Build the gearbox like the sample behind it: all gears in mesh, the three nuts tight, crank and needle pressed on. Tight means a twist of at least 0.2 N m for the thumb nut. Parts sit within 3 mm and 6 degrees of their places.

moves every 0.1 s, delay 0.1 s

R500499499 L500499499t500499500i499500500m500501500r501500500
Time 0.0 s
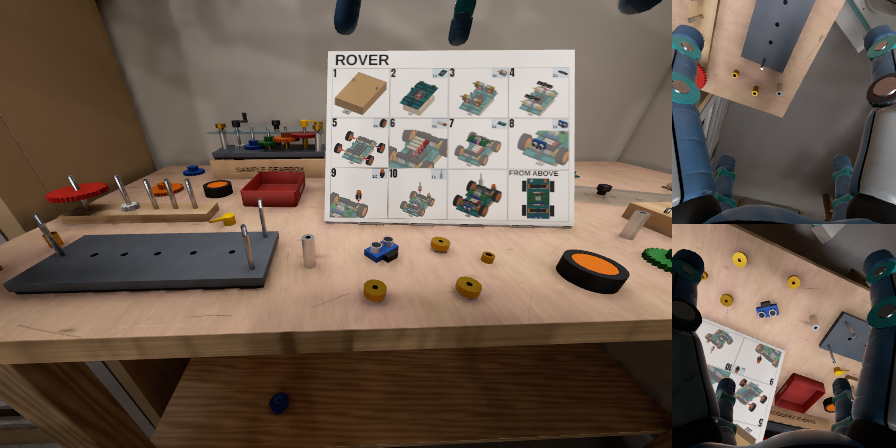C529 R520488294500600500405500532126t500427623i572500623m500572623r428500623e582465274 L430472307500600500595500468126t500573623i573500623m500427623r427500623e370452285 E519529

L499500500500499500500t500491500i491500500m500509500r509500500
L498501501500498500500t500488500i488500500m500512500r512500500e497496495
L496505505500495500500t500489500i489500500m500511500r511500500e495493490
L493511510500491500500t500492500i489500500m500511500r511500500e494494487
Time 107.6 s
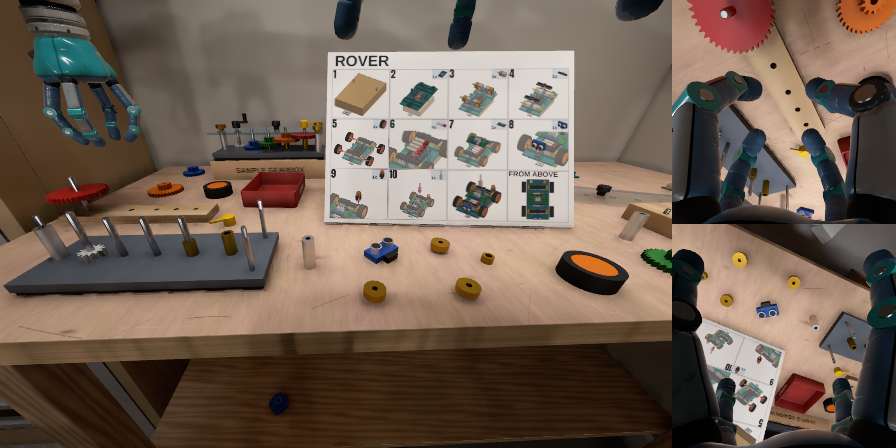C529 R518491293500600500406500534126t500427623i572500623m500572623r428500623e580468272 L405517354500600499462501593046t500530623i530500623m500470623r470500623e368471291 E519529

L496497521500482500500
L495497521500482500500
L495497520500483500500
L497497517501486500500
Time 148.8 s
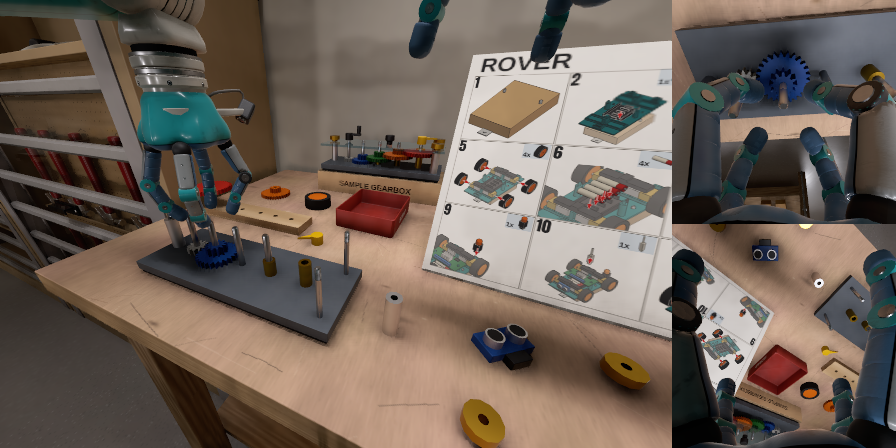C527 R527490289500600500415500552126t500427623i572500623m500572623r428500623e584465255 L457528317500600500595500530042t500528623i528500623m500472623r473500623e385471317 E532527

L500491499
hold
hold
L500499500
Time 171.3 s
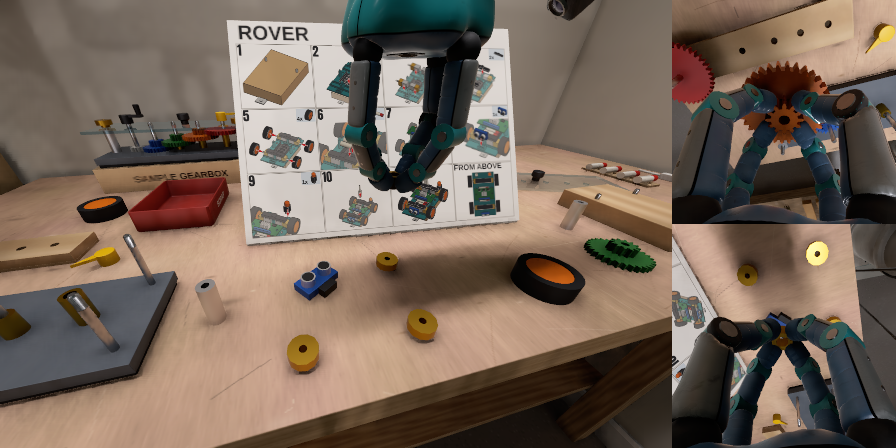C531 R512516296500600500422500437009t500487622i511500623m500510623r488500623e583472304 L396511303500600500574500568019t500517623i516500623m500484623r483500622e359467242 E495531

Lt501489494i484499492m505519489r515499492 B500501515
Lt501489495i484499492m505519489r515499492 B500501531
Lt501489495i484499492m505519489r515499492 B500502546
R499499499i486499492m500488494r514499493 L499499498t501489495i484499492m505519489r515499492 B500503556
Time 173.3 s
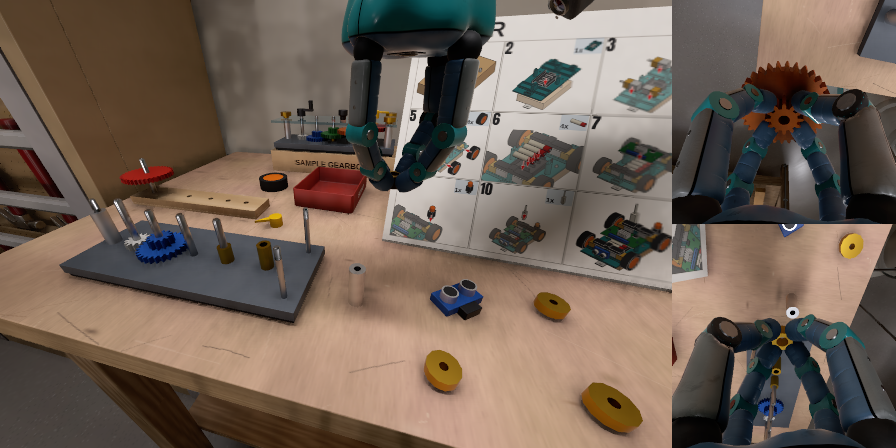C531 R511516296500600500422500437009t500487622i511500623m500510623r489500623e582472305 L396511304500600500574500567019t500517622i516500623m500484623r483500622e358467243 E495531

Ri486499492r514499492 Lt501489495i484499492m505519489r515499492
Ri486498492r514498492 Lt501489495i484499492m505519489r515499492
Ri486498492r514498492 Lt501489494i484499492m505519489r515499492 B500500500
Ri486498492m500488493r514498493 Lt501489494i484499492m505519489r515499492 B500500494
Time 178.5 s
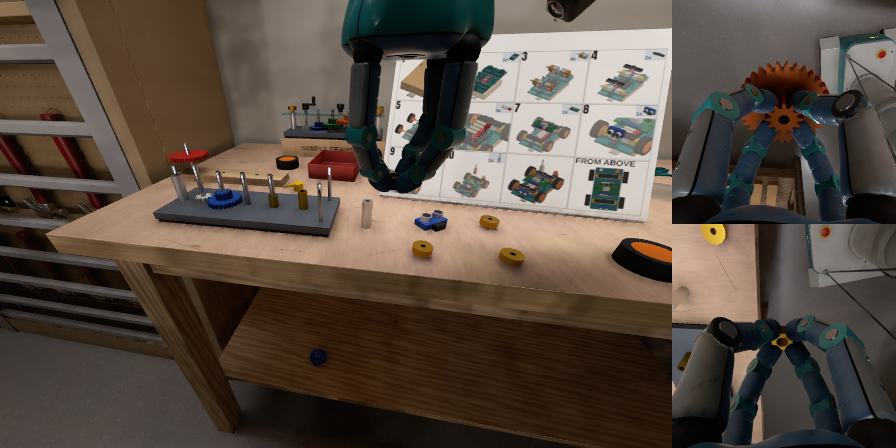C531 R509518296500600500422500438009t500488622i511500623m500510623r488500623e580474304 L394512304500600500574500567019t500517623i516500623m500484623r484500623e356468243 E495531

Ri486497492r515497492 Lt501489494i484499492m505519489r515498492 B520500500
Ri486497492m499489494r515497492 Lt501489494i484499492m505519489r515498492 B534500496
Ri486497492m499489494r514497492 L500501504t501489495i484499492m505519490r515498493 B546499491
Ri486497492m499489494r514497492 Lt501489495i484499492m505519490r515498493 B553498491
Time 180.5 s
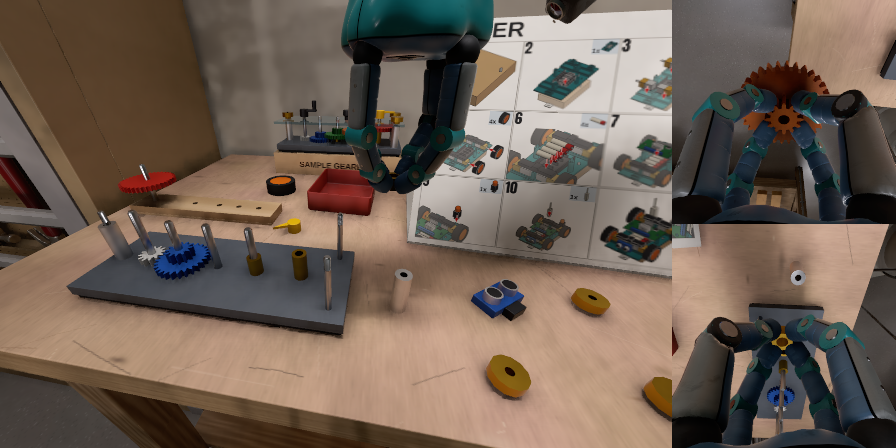C531 R512517295500600500422500437009t500488622i511500623m500510623r489500623e583473304 L397511303500600500574500567019t500517623i516500623m500484623r484500623e359467242 E495531

R495499499i486497492m499489494r514497492 Lt501489494i484499492m505520489r515498492
R488500500i486497492m499489494r514497492 Lt501489495i486499493m505519489r515498492
R481500501500501500500i486497492m499489494r514497492 Lt501489495i486499493m505519489r515498492
R474501501i486497492m499489494r514497492 Lt501489495i485499493m505519489r515498492
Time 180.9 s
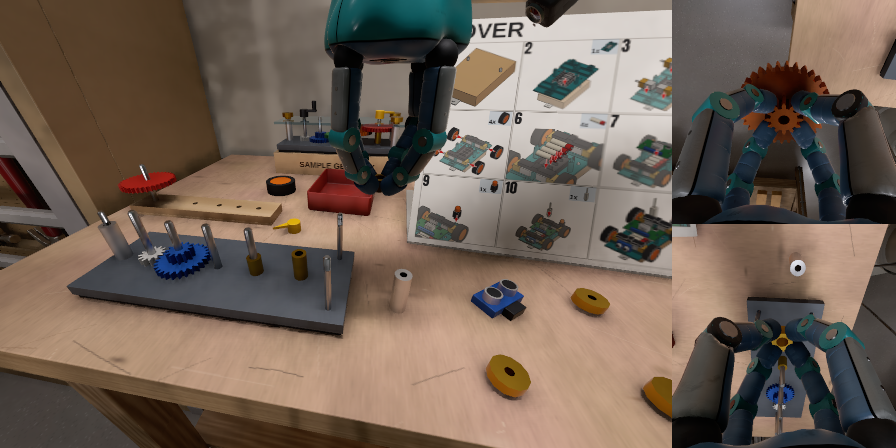C531 R508517296500600500422500437009t500488622i511500623m500510623r489500623e581473304 L397511303500600500574500567019t500516623i516500623m500484623r484500623e359467242 E495531

R470502502501502500500i486497492m499489494r514497492 Lt501489494i484499492m505519489r515498492
R467502503i486497492m499489494r514497492 Lt501489495i484499492m505519490r515498493
R467502504500501500500i486497492m499489494r514497492 Lt501489495i484499492m505519490r515498493
R467502504500501501500i486497492m499489494r514497492 Lt501489495i484499492m505519490r515498493
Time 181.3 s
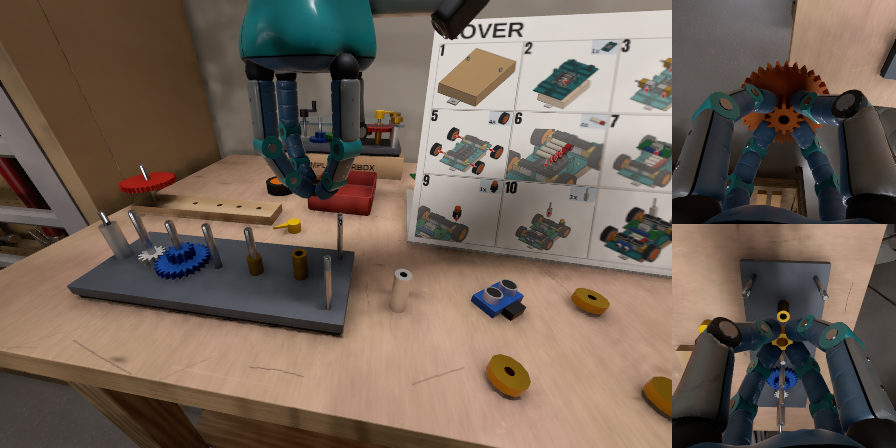C531 R495519297501600500421500439009t500488622i511500623m500510623r489500623e568473305 L397511303500600500574500567019t500517623i516500623m500484623r484500623e359467242 E495531

R467500504500502501500i486497492m499489494r514497492 Lt501489494i484499492m505519489r515498492
R468500504i486497492m499489494r514497492 Lt501489494i484499492m505519489r515498492
R470500504501501500500i486497492m499489494r514497492 Lt501489494i484499492m505519489r515498492
R475501504501501500500i486497492m499489495r514497493 Lt501489495i484499492m505519490r515498493
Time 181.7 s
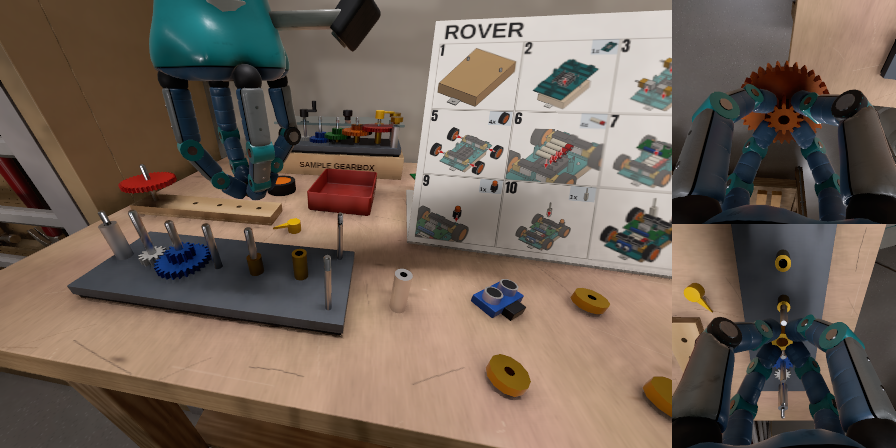C531 R481520299500600499419500441009t500488622i511500623m500510623r489500623e554473303 L397511303500600500574500567019t500516623i516500623m500484623r484500623e359467242 E495531

R479501503i486497492m499489495r514497493 Lt501489495i484499492m505519490r515498493
R483502501i486497492m499489494r514497492 Lt501489495i484499492m505519490r515498493
R486503501i486497492m499489494r515497492 Lt501489494i484499492m505519489r515498492
R488503501i486497492m499489494r515497492 Lt501489494i484499492m505519489r515498492
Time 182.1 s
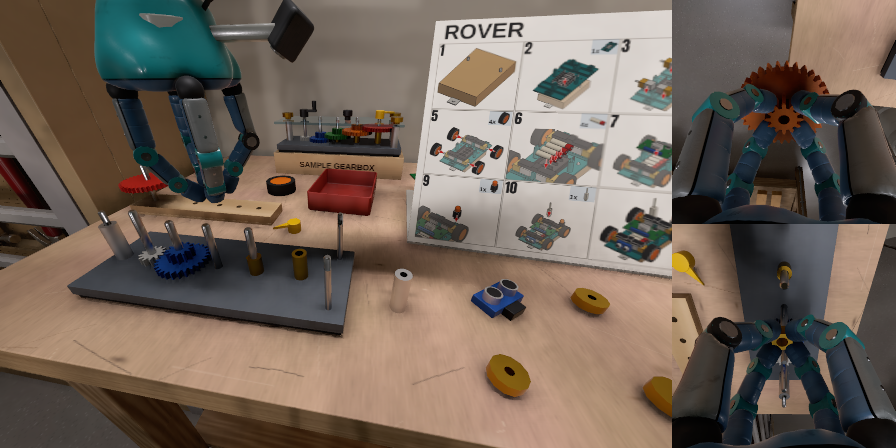C531 R472521301500600500419500441009t500488622i511500623m500510623r488500623e545473300 L397511303500600500574500567019t500517623i516500623m500484623r484500623e359467242 E495531

R491504501i486497492m499489494r514497492 Lt501489494i484499492m505519489r515498492
R494505500i486497492m499489494r514497492 Lt501489495i484499492m505519490r515498493
R497506500i486497492m499489494r514497492 Lt501489495i484499492m505519490r515498493
R499506499i486497492m499489494r514497492 Lt501489495i484499492m505519490r515498493
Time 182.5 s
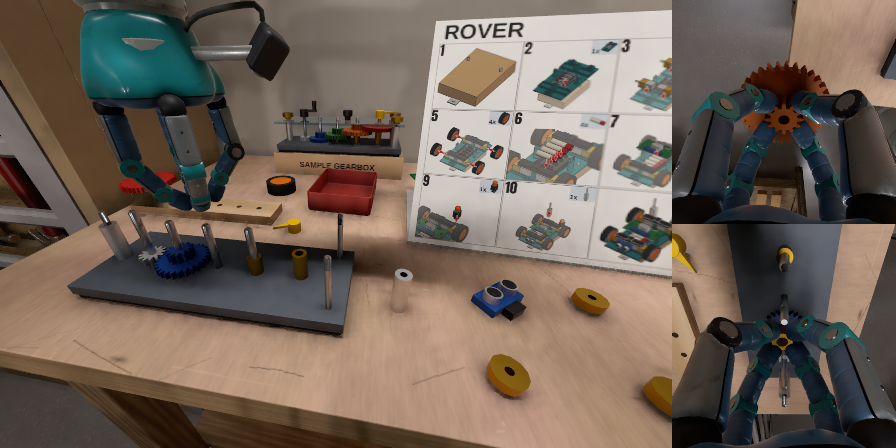C531 R468524301500600500419500441009t500488622i511500623m500510623r488500623e541474299 L397511303500600500574500567019t500517623i516500623m500484623r484500623e359467242 E495531

R499505499i486497492m499489494r514497492 Lt501489495i484499492m505519489r515498492
R499503499i486497492m499489494r514497492 Lt501489494i484499492m505519489r515498492
Ri486497492m499489494r514497492 Lt501489494i484499492m505519489r515498492
R501499499i486497492m499489494r514497492 Lt501489495i484499492m505519490r515498493
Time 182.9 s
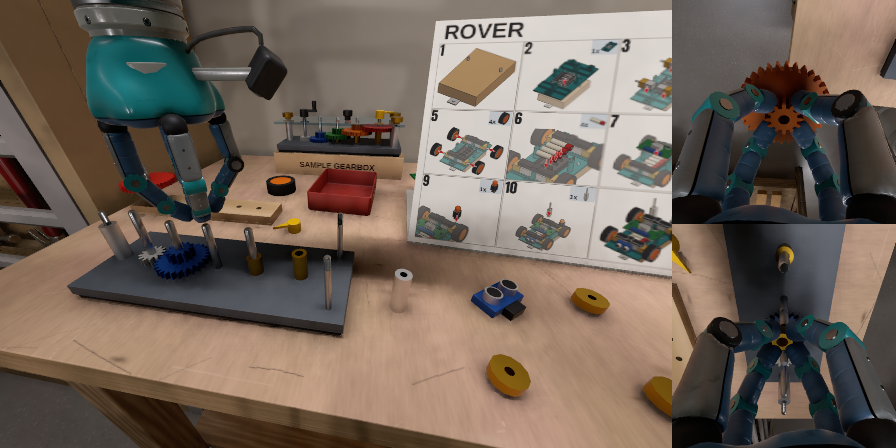C531 R468527301500600500419500441009t500488622i511500623m500510623r489500623e540476298 L397511303500600500574500567019t500516623i516500623m500484622r484500623e359467242 E495531

Ri486497492m499489494r514497492 Lt501489495i484499492m506518490r515498492
Ri486497492m499489494r514497492 Lt501489495i484499492m506519490r515498493
Ri486497492m499489494r514497492 Lt501489494i484499491m505519489r515498492
Ri486497492m499489494r514497492 Lt501489494i484499491m505519489r515498492
Ri486497492m499489494r514497492 Lt501489494i484499492m506519490r515498492
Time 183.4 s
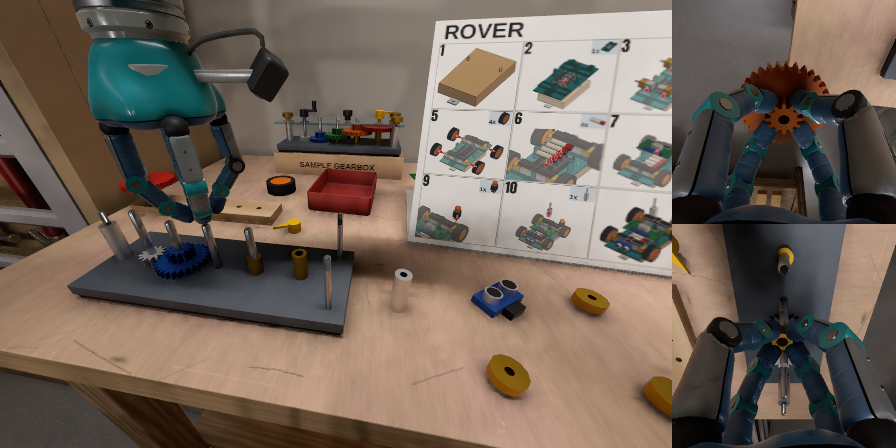C531 R468527301500600500419500441009t500488622i511500623m500510623r489500623e540476298 L397511303500600500574500567019t500517623i516500623m500484623r484500623e359467242 E495531

R500499500i486497492m499489494r514497492 Lt501489494i486499493m506518490r515498492
R500500500i486497492m499489494r514497492 Lt501489494i486499493m506518490r515498492
R500501499i486497492m499489494r514497492 Lt501489495i485499493m506518490r515498492
R500501498i486497492m499489494r514497492 Lt501489495i484499493m506519490r515498493
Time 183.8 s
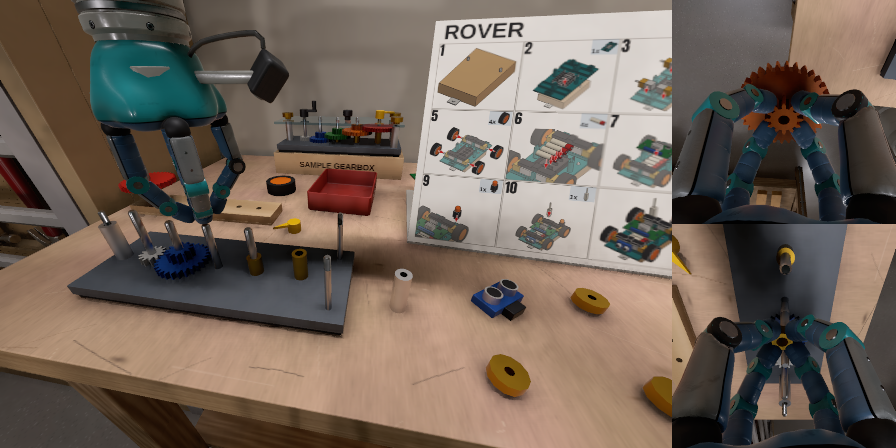C531 R468527302500600500419500441009t500488622i511500623m500510623r489500623e540476298 L397511303500600500574500567019t500516623i516500623m500484623r484500623e359467242 E495531

R500502498i486497492m499489494r514497492 Lt501489495i484499492m506519490r515498492
Ri486497492m499489494r514497492 Lt501489494i484499491m506519489r515498492
R501501499i486497492m499489494r514497493 Lt501489494i484499491m505519489r515498492
R501501500i486497492m499489494r514497493 Lt501489494i485499492m505519489r515498492
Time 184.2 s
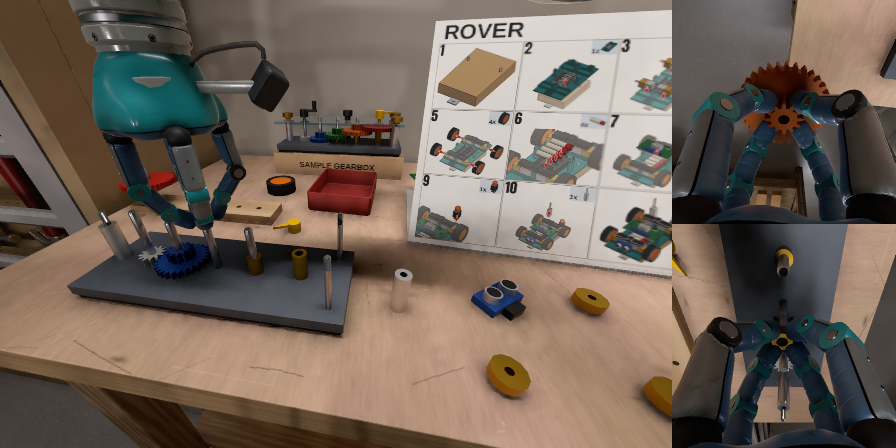C531 R468528301500600500419500441009t500488622i511500623m500510623r489500623e540477298 L397511303500600500574500567019t500516623i516500623m500484623r484500623e359467242 E495531

R501501500i486497492m499489494r514497492 Lt501489494i486499493m506518490r515498492
R500500499i486497492m499489494r515497492 Lt501489495i486499493m506518490r515498492
R500500499i486497492m499489494r515497492 Lt501489495i485499493m506518490r515498492
R500500499i486497492m499489494r514497492 Lt501489495i484499492m506519490r515498492
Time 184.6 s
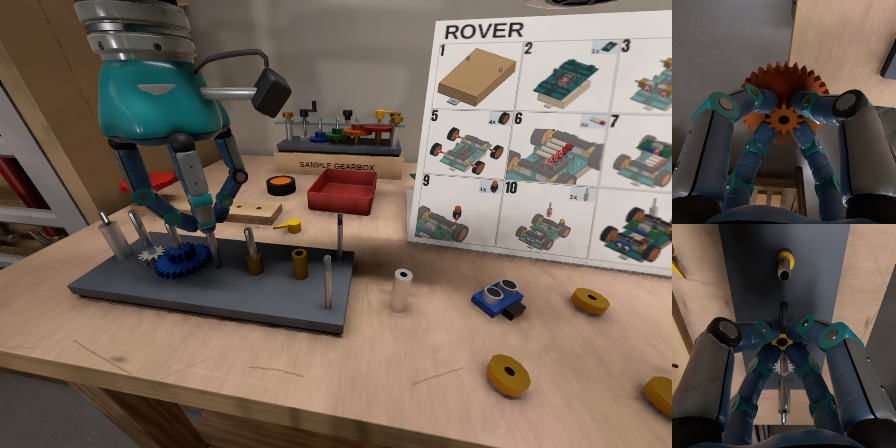C531 R468530301500600500419500441009t500488622i511500623m500510623r488500623e540477298 L397511303500600500574500567019t500516623i516500623m500484623r484500623e359467242 E495531

R500501499i486497492m499489494r514497492 Lt501489494i484499492m506519489r515498492
R500501499i486497492m499489494r514497492 Lt501489495i484499492m506519490r515498493
R500501499i486497492m499489494r514497492 Lt501489494i484499492m506518490r515498492
R500500499i486497492m499489494r514497492 Lt501489495i484499492m506518490r515498492
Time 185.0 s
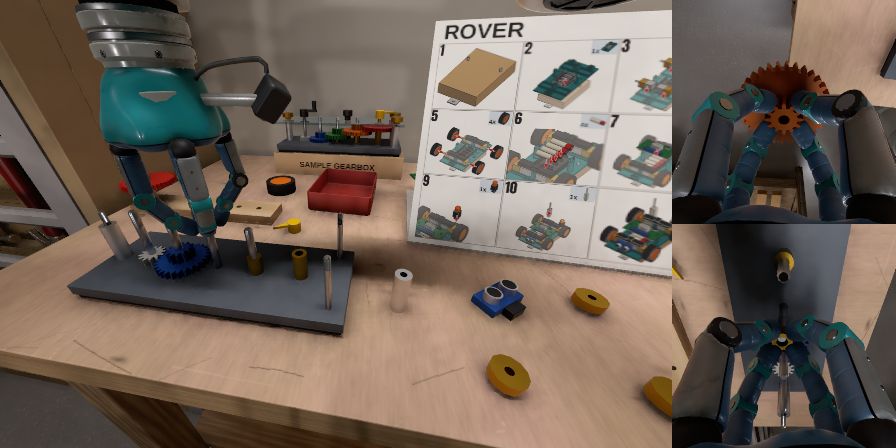C531 R468531301500600500419500441009t500488622i511500623m500510623r488500623e540478298 L397511303500600500574500567019t500516623i516500623m500484623r484500623e359467242 E495531

R500500499i486497492m499489494r514497492 Lt501489495i484499492m506519490r515498492
Ri486497492m499489493r514497492 Lt501489495i484499492m506519490r515498492
Ri486497492m499489493r514497492 Lt501489494i484499492m506519490r515498492
R501498499i486497492m499489494r514497492 Lt501489494i484499492m506519490r515498492
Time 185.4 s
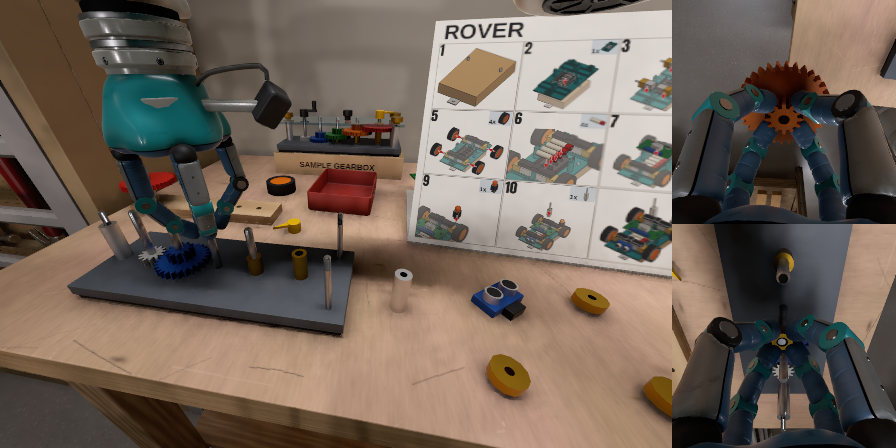C531 R468531301500600500419500441009t500488622i511500623m500510623r489500623e540478298 L397511303500600500574500567019t500516623i516500623m500484623r484500623e359467242 E495531

Ri486497492m499489494r514497492 Lt501489494i484499492m506519490r515498492
Ri486497492m499489494r514497492 Lt501489494i484499492m506519489r515498492
Ri486497492m499489494r514497492 Lt501489495i484498492m506519489r515498492
Ri486497492m499489494r514497492 Lt501489495i484498492m506519489r515498492
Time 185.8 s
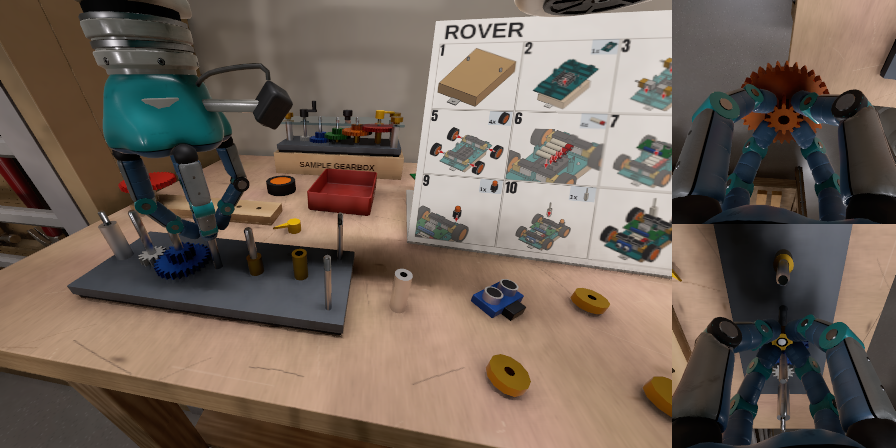C531 R468531301500600500419500441009t500488622i511500623m500510623r489500623e541478298 L397511303500600500574500567019t500516623i516500623m500484623r484500623e359467242 E495531

R500499500i486497492m499489494r514497492 Lt501489495i484498492m506518490r515498492
R500500500i486497492m499489494r514497492 Lt501489494i484498492m506518490r515498492
R499502499i486497492m499489494r514497492 Lt501489494i484498492m506518490r515498492
R499504499i486497492m499489494r514497492 Lt501489494i484498492m506519490r515498492
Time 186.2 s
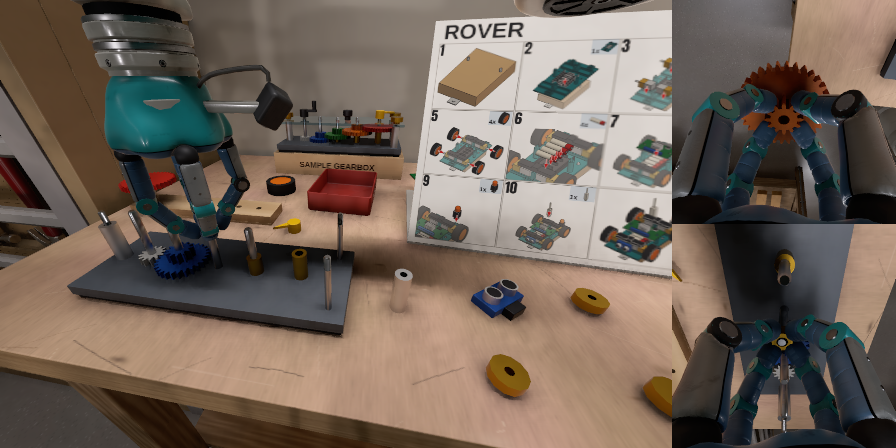C531 R468532301500600500419500441009t500488622i511500623m500510623r489500623e541479298 L397511303500600500574500567019t500516623i516500623m500484622r484500623e359467242 E495531

R499505499i486497492m499489494r514497492 Lt501489495i484498492m506518490r515498492
R500507499i486497492m499489494r514497492 Lt501489495i484498492m506518490r515498492
R500508499i486497492m498489494r514497492 Lt501489495i484498492m506518490r515498492
R500508499i486497492m498489494r514497492 Lt501489494i484498492m506519489r515498492
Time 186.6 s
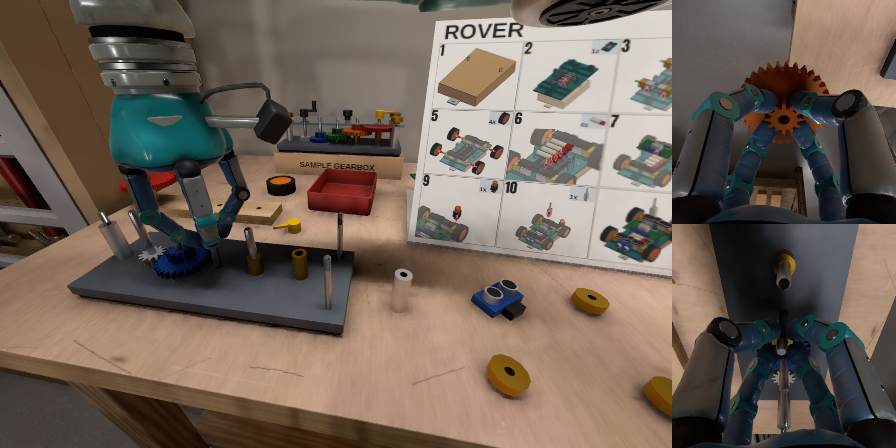C531 R468535301500600500419500441009t500488622i511500623m500510623r489500623e540480298 L397511303500600500574500567019t500516623i516500623m500484623r484500623e359467242 E495531

R501507499i486497492m498489494r514497492 Lt501489494i484498492m506519489r515498492
R501506499i486497492m498489494r514497492 Lt501489494i484498492m506518490r515498492
R501504499i486497492m498489494r514497492 Lt501489495i484498492m506518490r515498492
R500503498i486497492m498489495r514497493 Lt501489495i484498492m506518490r515498492
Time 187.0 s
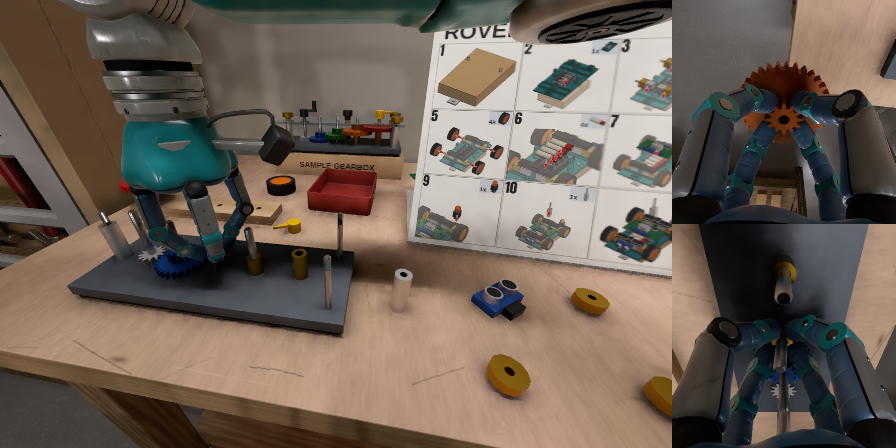C531 R468539301500600500419500441009t500488622i511500623m500510623r489500623e540483298 L397511303500600500574500567019t500516623i516500623m500484622r484500623e359467242 E495531

R500502499i486497492m498489495r514497493 Lt501489495i484498492m506518490r515498492
Ri486497492m498489494r514497492 Lt501489495i484498492m506519490r515498492
Ri486497492m498489494r515497492 Lt501489494i484498492m506519490r515498492
Ri487497492m498489494r515497492 Lt501489494i484498492m506518490r515498492
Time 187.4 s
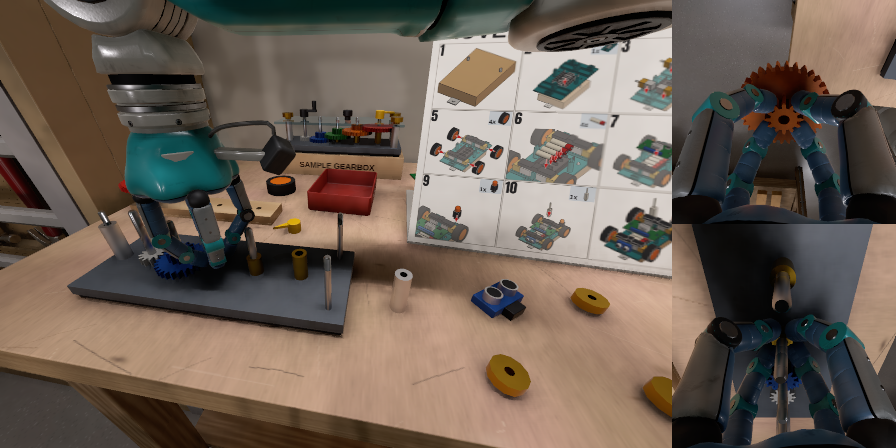C531 R468540301500600500419500441009t500488622i510500623m500510623r488500623e540483297 L397511303500600500574500567019t500516623i516500623m500484623r484500623e359467242 E495531

R501499499i486497492m498489494r514497492 Lt501489494i484498492m506518490r515498492
Ri487497492m498489494r514497492 Lt501489495i484498492m506519490r515498492
Ri487497492m498489494r514497492 Lt501489495i484498492m506519490r515498492
Ri487497492m498489494r514497492 Lt501489495i484498492m506518490r515498492
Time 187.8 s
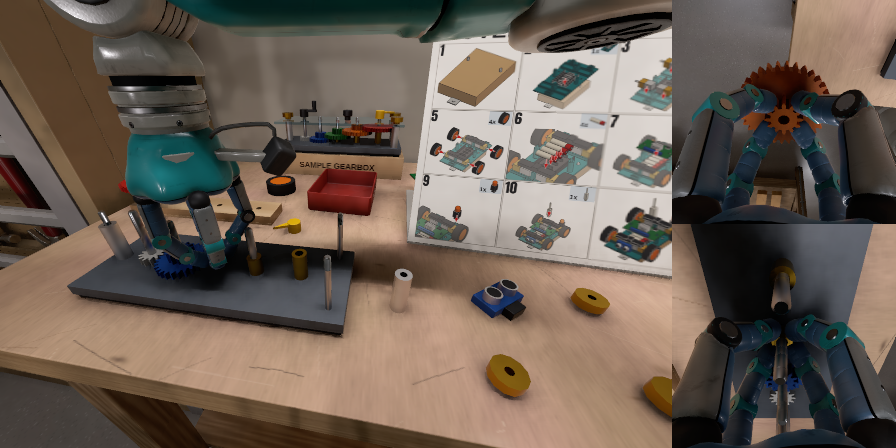C531 R468541301500600500419500441009t500488622i510500623m500510623r488500623e540484298 L397511303500600500574500567019t500516623i516500623m500484623r484500623e359467242 E495531

Rt500507497i489497494m499491495r512497494 Lt501489494i484498492m506518490r515498492
Rt500503499i495499498m499496498r505499498 Lt501489494i484498492m506519490r515497492
Rt500499500i501500500m500501500r499500500 Lt501489494i484498492m506519489r515497492
Rt500498500i502500500m500502500r498500500 Lt501489495i484498492m506519490r515497492
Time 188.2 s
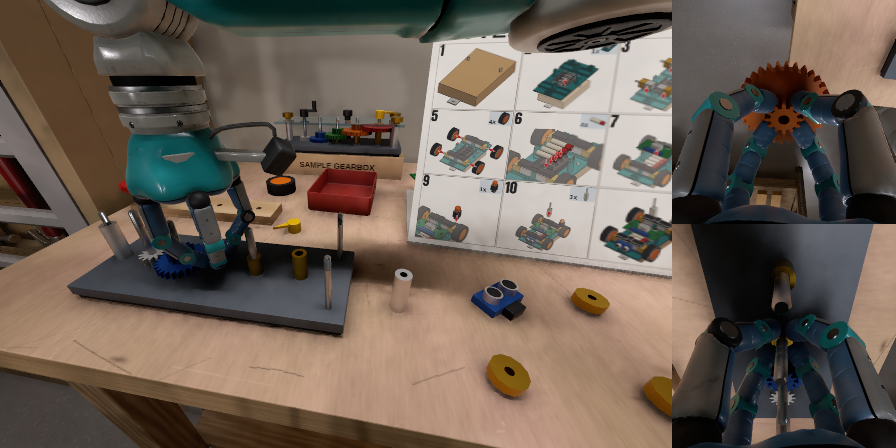C531 R468541301500600500419500441010t500487623i511500623m500511623r488500623e540484298 L397511303500600500574500567019t500516623i516500623m500484623r484500623e359467242 E495531

Rt500497500i503500500m500503500r497500500 Lt501489495i484498492m506518490r515497492
Lt501489495i484498492m506518490r515497492
Rt500499500 Lt501489495i484498492m506519490r515497492
Rt500501500i503500500m500503500r498500500 Lt501489494i484498492m506519489r515497492
